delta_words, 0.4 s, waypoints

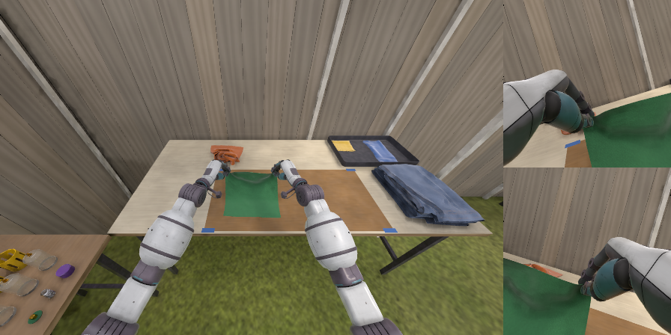R 125 606 639, -40 70 59, 0 -65 76, 0, tips 21 53 153, 33 64 155, 6 63 154. L -130 607 641, 39 70 60, 0 65 -76, 0, tips 21 -54 153, 30 -66 156, 6 -63 155. Base. Head 0 42. Camera 1552, 0 67 74, 100 0 0

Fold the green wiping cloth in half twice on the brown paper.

Rt504527488i496483492m501493496 Lt503474489i499520492m500508496 B500500500 E500500
